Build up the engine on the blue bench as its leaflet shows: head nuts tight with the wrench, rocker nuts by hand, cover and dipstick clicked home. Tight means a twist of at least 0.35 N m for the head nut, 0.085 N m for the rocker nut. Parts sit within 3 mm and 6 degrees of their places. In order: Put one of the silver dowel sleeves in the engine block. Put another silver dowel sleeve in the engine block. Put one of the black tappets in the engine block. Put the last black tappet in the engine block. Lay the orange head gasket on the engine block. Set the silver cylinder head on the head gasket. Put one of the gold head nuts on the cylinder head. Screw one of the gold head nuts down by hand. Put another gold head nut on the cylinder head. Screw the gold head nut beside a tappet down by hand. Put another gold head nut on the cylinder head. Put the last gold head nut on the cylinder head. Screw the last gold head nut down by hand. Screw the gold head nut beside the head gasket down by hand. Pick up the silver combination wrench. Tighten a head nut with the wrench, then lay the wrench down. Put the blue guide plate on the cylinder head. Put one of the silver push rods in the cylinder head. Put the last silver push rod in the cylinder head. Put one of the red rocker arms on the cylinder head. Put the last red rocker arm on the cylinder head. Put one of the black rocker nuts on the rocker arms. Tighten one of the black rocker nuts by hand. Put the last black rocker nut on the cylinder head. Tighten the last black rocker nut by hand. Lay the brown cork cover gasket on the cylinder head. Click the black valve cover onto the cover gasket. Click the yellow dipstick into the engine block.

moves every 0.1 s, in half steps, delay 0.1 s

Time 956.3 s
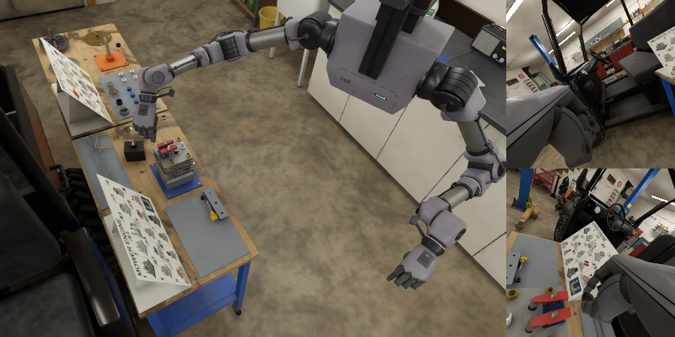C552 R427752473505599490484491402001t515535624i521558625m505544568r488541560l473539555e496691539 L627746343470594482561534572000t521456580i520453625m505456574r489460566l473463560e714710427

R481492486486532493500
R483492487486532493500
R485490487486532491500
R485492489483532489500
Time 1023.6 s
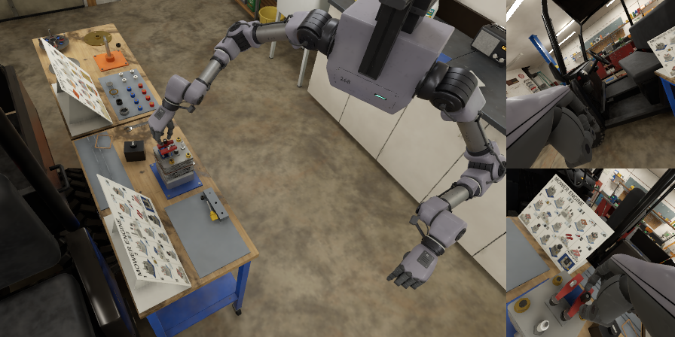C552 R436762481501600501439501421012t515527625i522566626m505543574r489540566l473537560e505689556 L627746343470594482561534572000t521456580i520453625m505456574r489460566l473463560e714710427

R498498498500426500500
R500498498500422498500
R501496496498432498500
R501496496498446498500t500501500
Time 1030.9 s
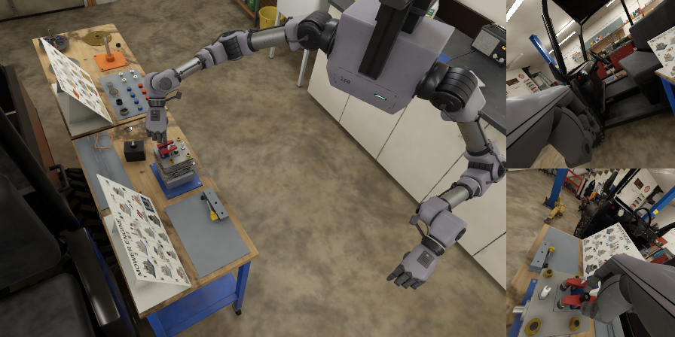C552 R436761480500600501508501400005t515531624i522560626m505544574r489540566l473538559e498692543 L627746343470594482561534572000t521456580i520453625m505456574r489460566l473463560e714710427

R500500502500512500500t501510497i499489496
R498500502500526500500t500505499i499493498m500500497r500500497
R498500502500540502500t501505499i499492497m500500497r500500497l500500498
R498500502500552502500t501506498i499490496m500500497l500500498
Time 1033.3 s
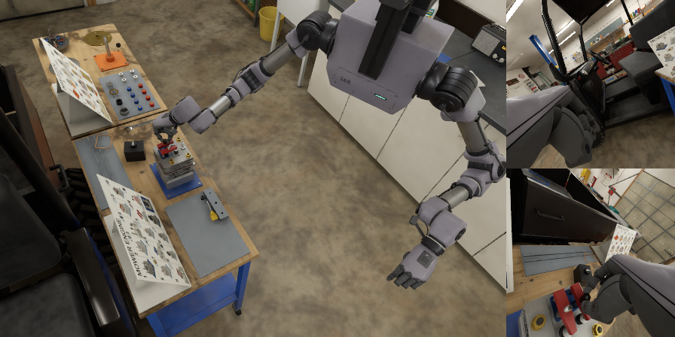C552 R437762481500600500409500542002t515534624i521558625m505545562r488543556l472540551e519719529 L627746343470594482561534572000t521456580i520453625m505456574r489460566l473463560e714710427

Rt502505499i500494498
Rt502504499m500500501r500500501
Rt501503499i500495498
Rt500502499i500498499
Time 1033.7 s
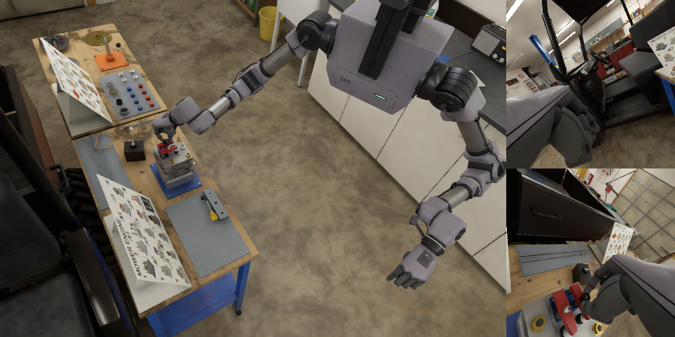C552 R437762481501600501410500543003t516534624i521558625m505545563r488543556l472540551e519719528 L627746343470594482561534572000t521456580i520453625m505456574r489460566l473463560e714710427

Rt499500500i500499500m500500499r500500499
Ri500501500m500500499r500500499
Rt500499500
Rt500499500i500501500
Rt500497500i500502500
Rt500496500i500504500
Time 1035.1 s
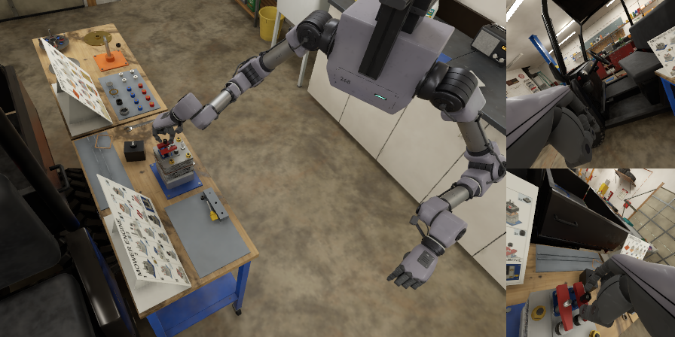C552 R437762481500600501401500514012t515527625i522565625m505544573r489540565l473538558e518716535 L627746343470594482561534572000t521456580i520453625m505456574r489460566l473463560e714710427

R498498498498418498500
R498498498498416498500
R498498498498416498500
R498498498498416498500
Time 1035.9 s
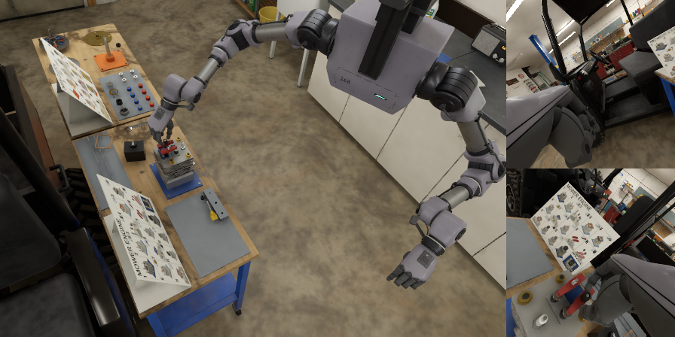C552 R436762481500600501448501415012t515527625i522565625m505543574r489540566l473537559e504688556 L627747343470594482561534572000t521456580i520453625m505456574r489460566l473463560e714710427

R497496497500420498500
R501496496498428498500
R501496496498444498500t500502500
R502500498500466498500t501505500i500496500
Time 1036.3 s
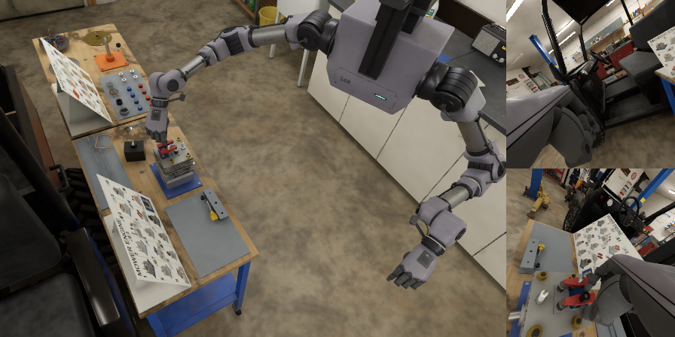C552 R436762480500600501497501400012t515527625i522565625m505543574r489540566l473537559e499689548 L627746343470594482561534572000t521456580i520453625m505456574r489460566l473463560e714710427

R502500498500486498500t500506500
Ri499495500
Rt500503499
Rt501507498i500493498m500500498r500500498l500500499
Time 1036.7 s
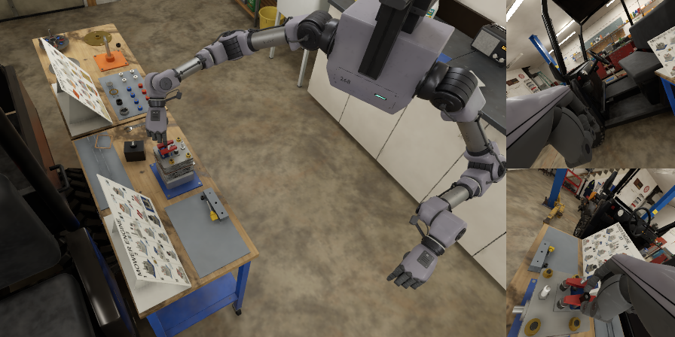C552 R436761480500600500508500400004t515533625i522561626m505543574r489540566l473537559e498692543 L627746343470594482561534572000t521456580i520453625m505456574r489460566l473463560e714710427

Rt500502499i500498499m500500501r500499500l500500501
R500500502500508500500t500501500
R500500502500522500500t501504499i500494499m500500499r500500499l500500499
R498500502500538500500t501509498i499490497m500500497r500500497l500500497
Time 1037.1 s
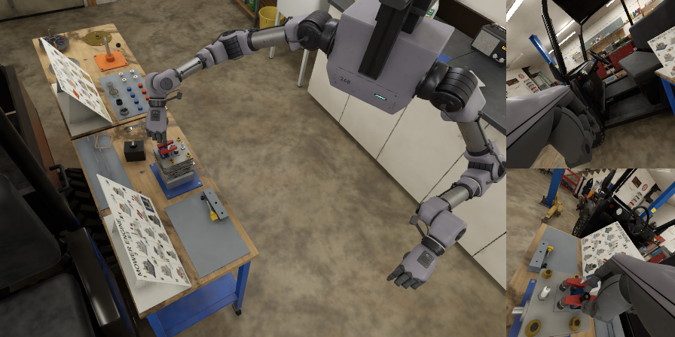C552 R436762480500600500504500400002t515534624i522560625m505543575r489539566l473537560e498692544 L627746343470594482561534572000t521456580i520453625m505456574r489460566l473463560e714710427

R500502502500550500500
R500502502500556502500i499490497m500500497r500500497l500500497
R500500502500558502500t501506498i499492497m500500497r500500497
R500500502500558500500t501504499i499494498m500500497l500500498
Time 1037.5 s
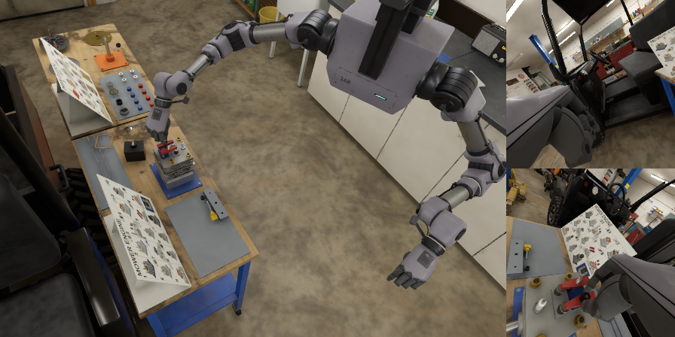C552 R436762480500600501469501405001t514535624i522559626m505543571r489540562l473537556e500687551 L627746343470594482561534572000t521456580i520453625m505456574r489460566l473463560e714710427

R500502502500558500500t502502499i500496498m500500497r500501498l500501498
R502502502500558500500i500497499l500501499
R502502502500558502500t501501500m500501500r500501500l500501500
R500502500500558502500t501504499i500494499m500500501r500500501l500500501
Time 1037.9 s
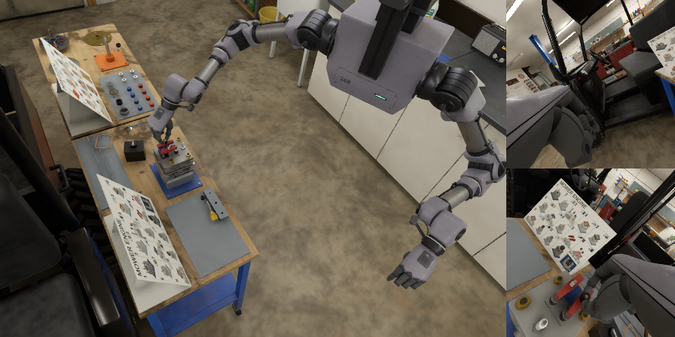C552 R436762481501600501433501426002t515535624i522560625m505544567r489541560l473538554e504688556 L627746343470594482561534572000t521456580i520453625m505456574r489460566l473463560e714710427

R500502500498560502500t501507498i499491497m500500499r500501500l500501500
R502502502500560500500m500500497r500501498l500501498
R502502502500560500500t502506498i500495498
R502502500500558500500t502504499i500496499m500500499l500500499
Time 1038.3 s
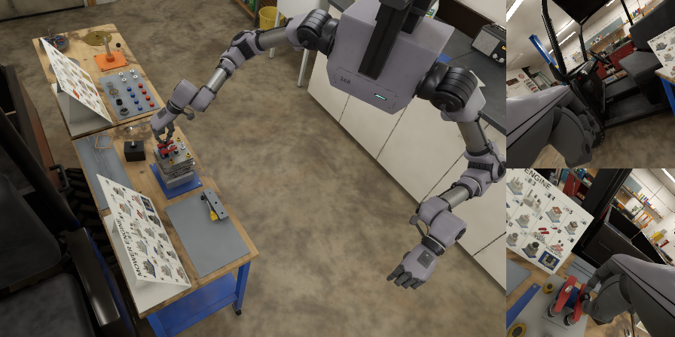C552 R436762481501600500409501459001t514535624i521559625m505544566r488542559l473539553e510698554 L627746343470594482561534572000t521456580i520453625m505456574r489460566l473463560e714710427

R502502502500558500500m500500501
R502502502502558500500t502506499i500495499
R502502500502560500500
R504502499502558500500t501505499
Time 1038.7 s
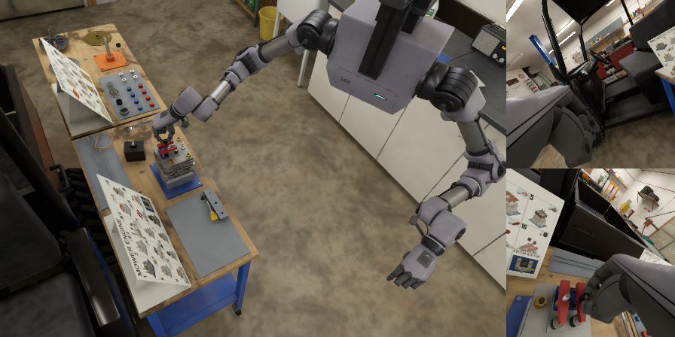C552 R437762481500600500400500500002t515534624i521559626m505544566r488542558l473539553e515709545 L627746343470594481561534572000t521456580i520453625m505456574r489460566l473463560e714710427

R504502499502558500500t501504499i500496499r500500501l500500501
R504504499502550500500t501503499i500497499m500500501r500499502
R502504500502538500500t501502499i500498499m500500502r500499503l500499502
R502504500502522500500i500498499m500500503l500499502
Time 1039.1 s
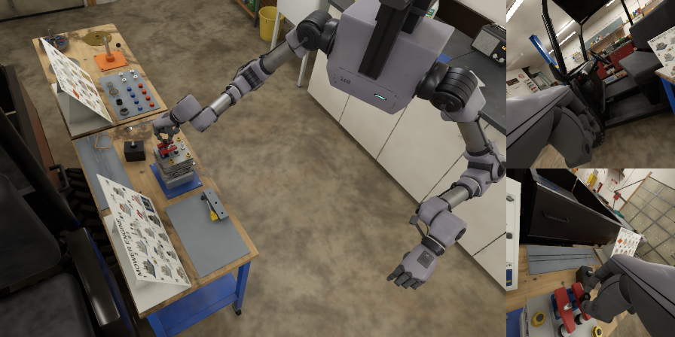C552 R437762481500600500407500537002t514534624i521559626m505544567r488541560l473539554e518718532 L627746343470594481561534572000t521456580i520453625m505456574r489460566l473463560e714710427

R502504500502510500500t501501500i500499500m500500503r500500502l500499502
Rt502503499i500497499r500500502l500500502
Rt502506499i500493498m500499500r500500501l500501500
R500500500t501505499i499494498m500500498r500500498l500501499
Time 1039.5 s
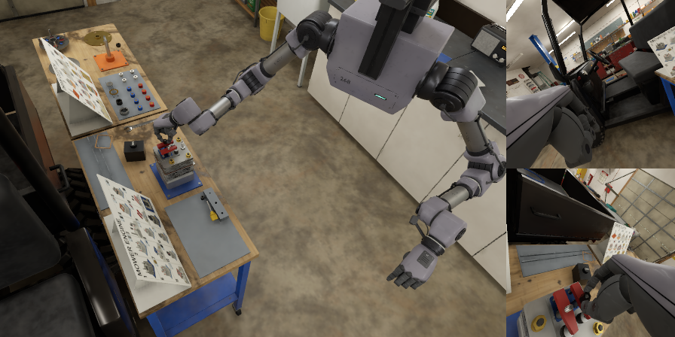C552 R437762481500600501410500543002t515534624i522560626m505544570r489541562l473538556e519720528 L627746343470594482561534572000t521456580i520453625m505456574r489460566l473463560e714710427

Rt501505499l500500498
Rm500501498
Rt501504499i500496499m500500499l500500499
Rt501503499
Ri500497499m500500501r500500501l500500501
Rt500501500i500498500
Rt500501500i500499500m500501500r500500499l500499500
Rt500499500i500501500m500500499r500500499l500500499
hold
Rt500499500i500501500
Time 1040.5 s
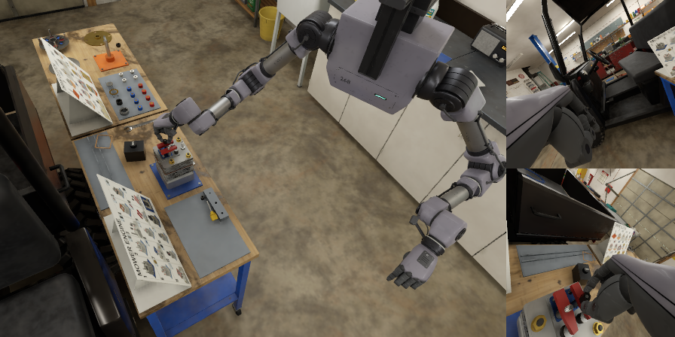C552 R437762481500600501410500543004t515533624i522561626m505544567r488541560l473538554e519720528 L627746343470594482561534572000t521456580i520453625m505456574r489460566l473463560e714710427

Rt500498500i500501500
Rt500495500i500505500m500500501r500500501l500500501
Rm500500504r500499503l500499503
Rm500499505r500499504l500499504
Rm500499505r500500504
Rm500500503r500500503l500500502
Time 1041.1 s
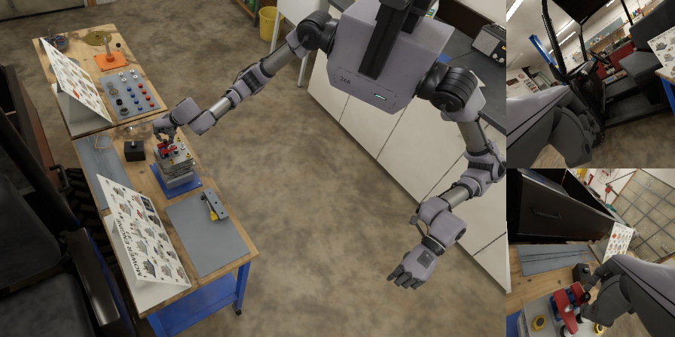C552 R437762481500600501410500543011t515528624i522565626m505544571r489540563l473538557e519720528 L627746343470594482561534572000t521456580i520453625m505456574r489460566l473463560e714710427

Rr500500502
R500500500500490500500m500500501l500500501
R498500500500470500500
R498500502500448498500t500499500
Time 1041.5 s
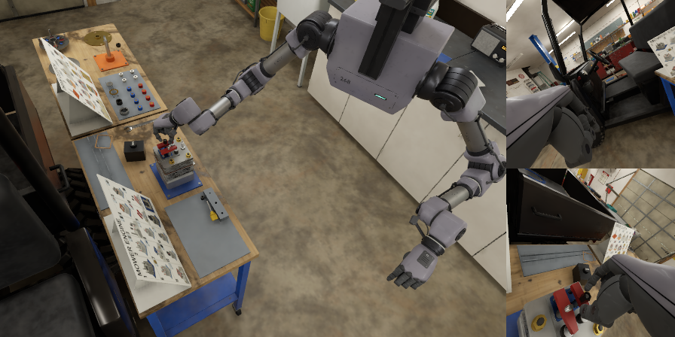C552 R437762481500600501409500541011t515528624i522566626m505544574r489540566l473538559e519719528 L627746343470594482561534572000t521456580i520453625m505456574r489460566l473463560e714710427

R496498501500432498500
R496498501498420500500
R498498498498416500500
R498498500498414498500
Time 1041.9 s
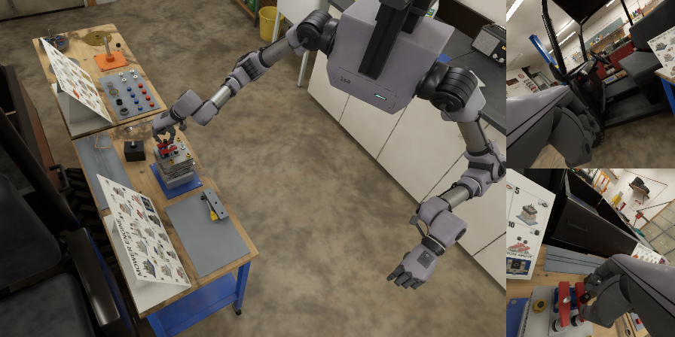C552 R436762481500600501400500498012t515527624i522566626m505543574r489540566l473538559e516711543 L627746343470594482561534572000t521456580i520453625m505456574r489460566l473463560e714710427

R498498498498416498500
R498498498498416498500
R498498498498418498500
R496498499498418498500
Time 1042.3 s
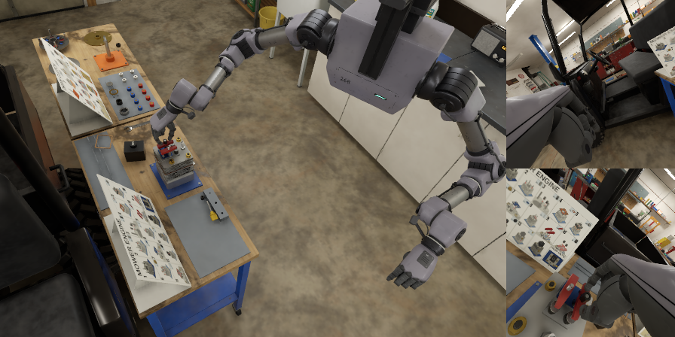C552 R436762481501600502419501442012t515527624i522566626m505543574r489540566l473538559e509695555 L627746343470594482561534572000t521456580i520453625m505456574r489460566l473463560e714710427

R496498499498420500500
R498498498500422500500
R498498498500420498500
R499496496498426498500
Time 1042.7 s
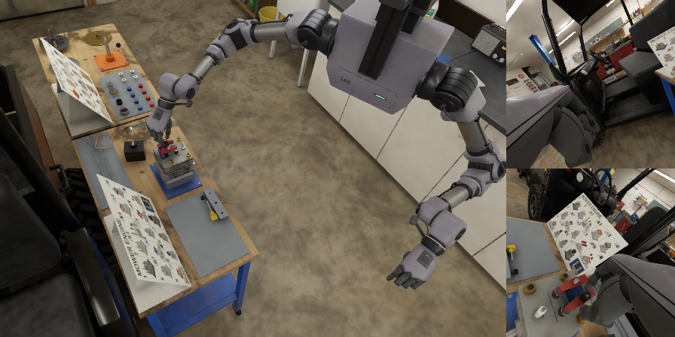C552 R436762481500600502463502407012t515527624i522566626m505543574r489540566l473538559e502687553 L627746343470594482561534572000t521456580i520453625m505456574r489460566l473463560e714710427

R501496494498438498500
R502498498500460498500t501502500i500496499
R502500498500480498500t500505500i499494499
R500500500
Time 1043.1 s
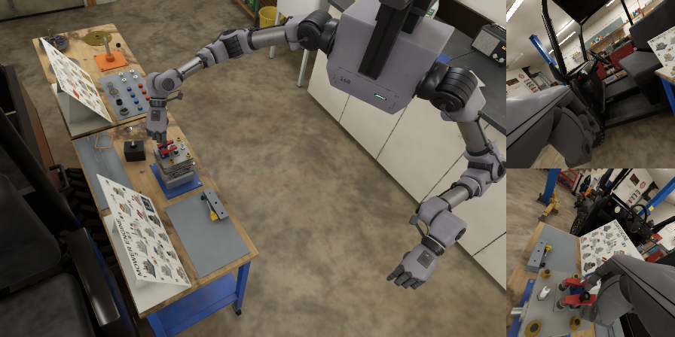C552 R436762480500600501505501400012t515527624i522565626m505543574r489540566l473538559e499691544 L627746343470594482561534572000t521456580i520453625m505456574r489460566l473463560e714710427

Rt500504500i500496500
Rt500499500i500501500
Rt501503499i500497499m500500499
Rt501508498i499492497m500500497r500500497l500500498
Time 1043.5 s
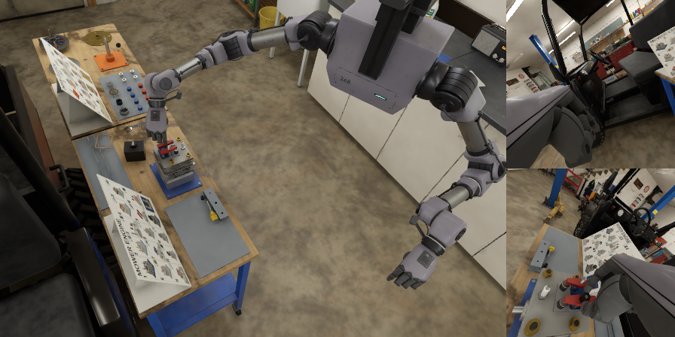C552 R436762480500600500508500400005t515532624i522560625m505543574r489540566l473538559e498692543 L627746343470594482561534572000t521456580i520453625m505456574r489460566l473463560e714710427

Rt501513496i499487495
Rt501509497i499490496m500500497r500500497l500500497
Rt501504499i500494498m500500497r500500497
R500500502500504500500t501502500i499496499m500500497l500500498
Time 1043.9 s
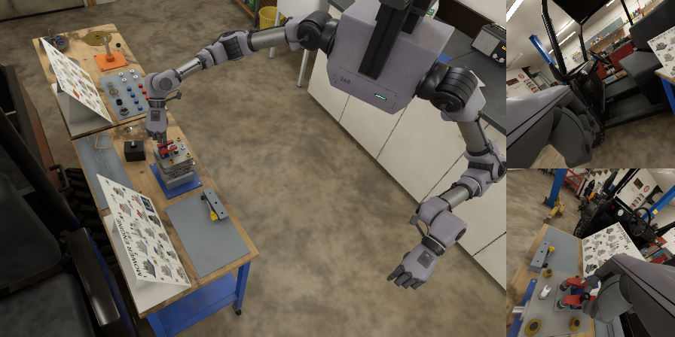C552 R436762480500600500508500400001t515535623i521559624m505543571r489540563l473538557e498692543 L627746343470594482561534572000t521456580i520453625m505456574r489460566l473463560e714710427

R500500502500516500500m500500497r500500497l500500498
R498500502500530500500m500500497r500501498l500500498
R498500502500542500500t501504499i499494498m500500497r500501498l500501498
R500500502500550500500t501506498i499492497r500501498l500501498
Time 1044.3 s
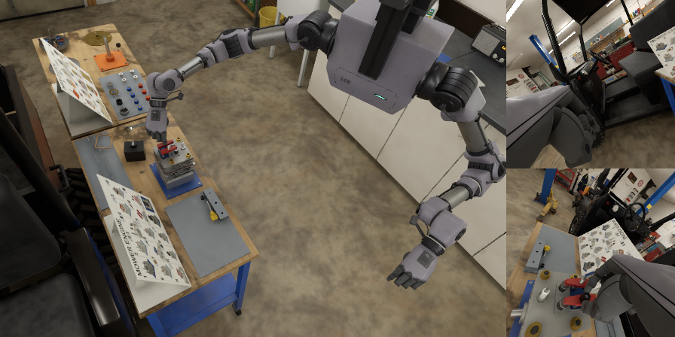C552 R436762480500600501497501400002t515534624i522560625m505543567r489540559l473538554e499690546 L627746343470594482561534572000t521456580i520453625m505456574r489460566l473463560e714710427

R500500502500554500500t501507498i499491497m500501498r500501498
R500502502500554502500t501508497i499489496m500501498r500501498l500501498
R500502502500554502500t502509497i499488496
R500500502500552500500t502510497r500501499l500501499
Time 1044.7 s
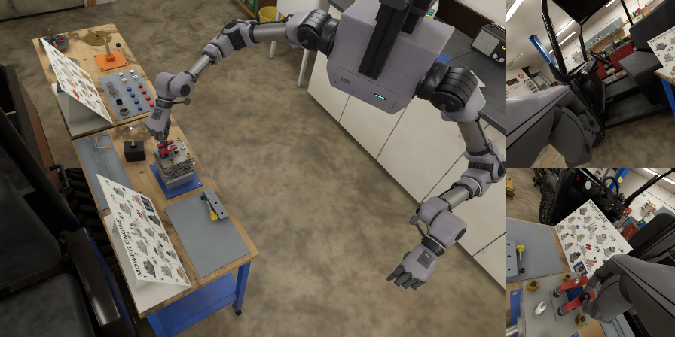C552 R436762481501600501461501408001t515535623i522559625m505544564r488542557l473539552e501686553 L627746343470594482561534572000t521456580i520453625m505456574r489460566l473463560e714710427

R500500502498554500500m500501499l500501499
R500500502498552502500
R502502502500554502500
R500502502500554500500
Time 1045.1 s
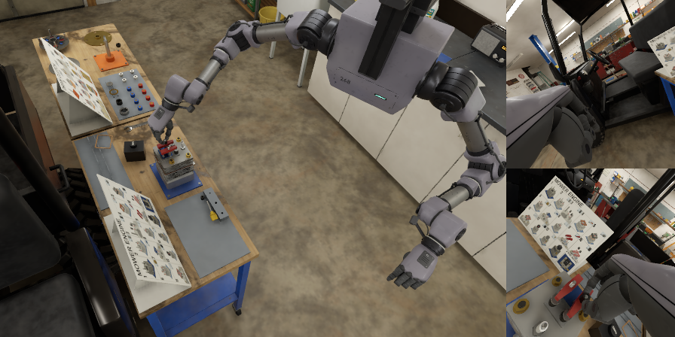C552 R436762481500600500430500428001t514535623i521558625m505545563r488543556l472540551e506690556 L627746343470594482561534572000t521456580i520453625m505456574r489460566l473463560e714710427

R500502502500554500500
R502502502500552500500
R502502502502552500500
R502502502502554500500
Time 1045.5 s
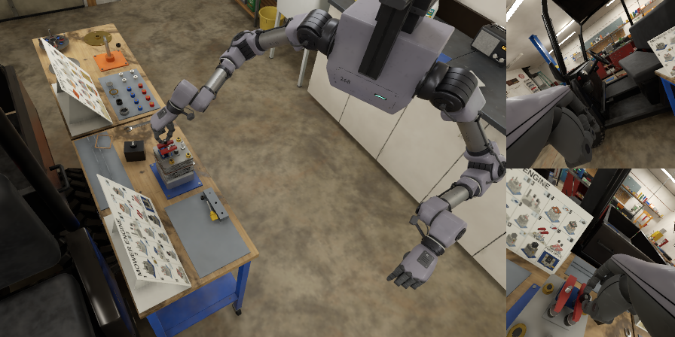C552 R436762481501600500409500459001t514535623i521558625m505545563r488543556l472540551e511699553 L627746343470594482561534572000t521456580i520453625m505456574r489460566l473463560e714710427

R502502502502554500500
R502502502500554500500
R502502500502552500500
R502502500502554502500
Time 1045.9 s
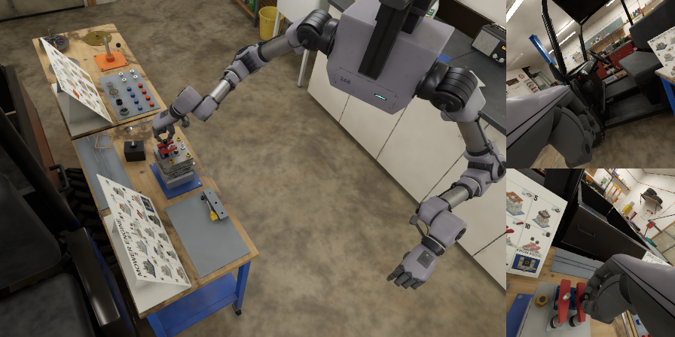C552 R437762481501600500400501496001t514535623i521558625m505545563r488543556l472540551e516710545 L627746343470594481561534572000t521456580i520453625m505456574r489460566l473463560e714710427

R504502499502552502500
R502502500502548500500
R502502500502536500500
R502502500500524500500
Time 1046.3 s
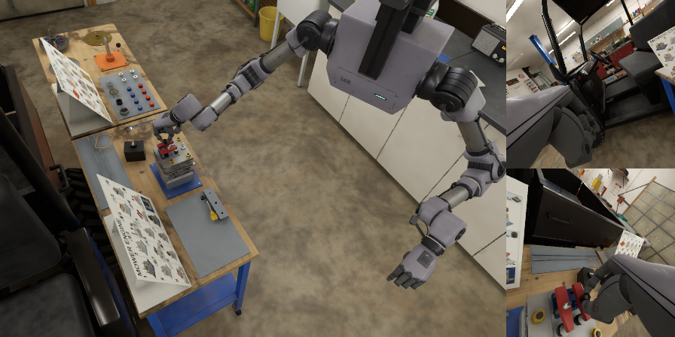C552 R437762481500600500406500533001t514535623i521558625m505545563r488543556l472540551e518718532 L627746343470594481561534572000t521456580i520453625m505456574r489460566l473463560e714710427

R502504502500512500500t504510497
hold
hold
R500502500t503509497i499491496
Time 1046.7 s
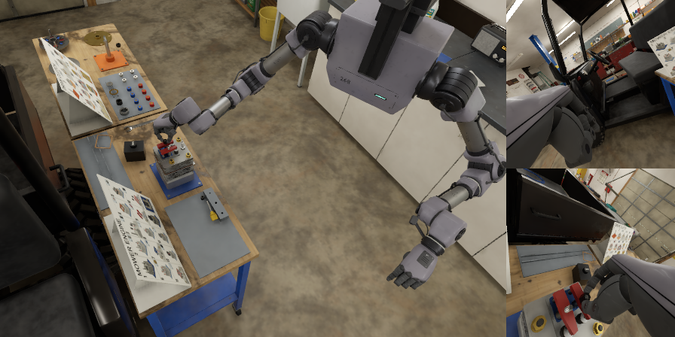C552 R437762481500600500410500543002t515535623i521558625m505545563r488543556l472540551e519720528 L627746343470594482561534572000t521456580i520453625m505456574r489460566l473463560e714710427

Rt501504499i500496499
Rt499500500i500501500
hold
Rt500499500i500501500
Ri500501500
Rt501497500i500502500
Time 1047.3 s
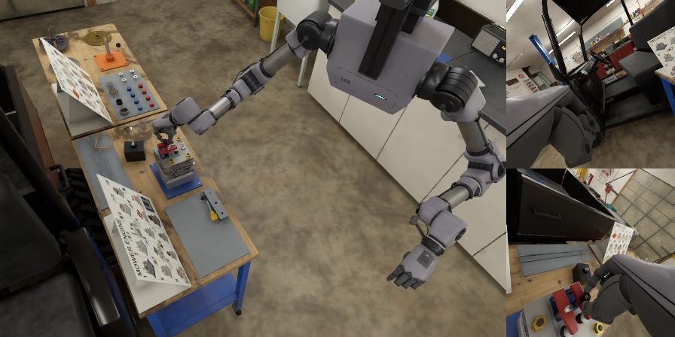C552 R437762481500600500410500543004t514533624i522560625m505545563r488543556l472540551e519720528 L627746343470594482561534572000t521456580i520453625m505456574r489460566l473463560e714710427

Rt500496500i500504500
Rt500497500i500503500
Rt500497500m500499505r500498504l500498504
Ri500502500m500498507r500497506l500499504
R500500500500484500500m500498507r500497507l500499505
